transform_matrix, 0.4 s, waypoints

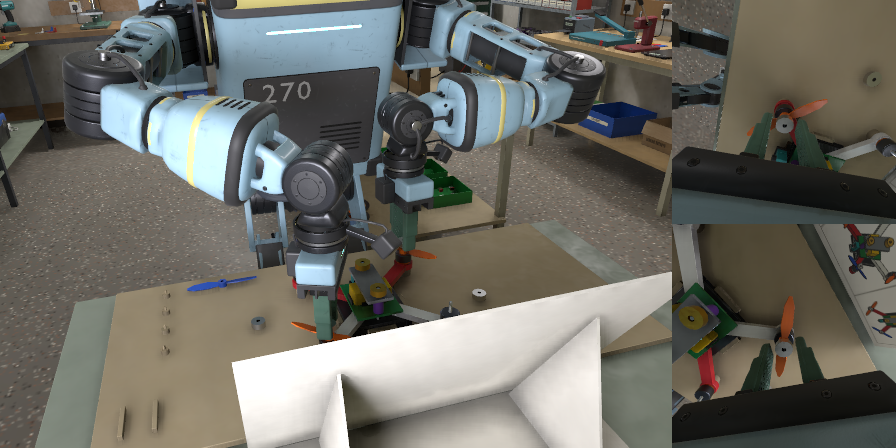R 551 -96 80, 0 0 -100, 91 -41 0, 31. L 368 84 81, 0 0 -100, 99 11 0, 31. Base. Camera 1126 -220 525, -87 21 -45, 26 96 -4
right matrix: 0.406 0.914 -0.002 0.551 0.914 -0.406 0.000 -0.096 -0.001 -0.002 -1.000 0.080; gripper: 0.031
left matrix: -0.113 0.994 0.003 0.368 0.994 0.113 -0.001 0.084 -0.001 0.002 -1.000 0.081; gripper: 0.031
base: 0.000 0.000 0.000

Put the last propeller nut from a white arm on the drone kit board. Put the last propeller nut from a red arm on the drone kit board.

right matrix: 0.969 0.249 0.000 0.551 0.249 -0.969 0.000 -0.096 0.000 0.000 -1.000 0.080
left matrix: 0.706 0.709 0.000 0.368 0.709 -0.706 -0.002 0.084 -0.001 0.001 -1.000 0.080
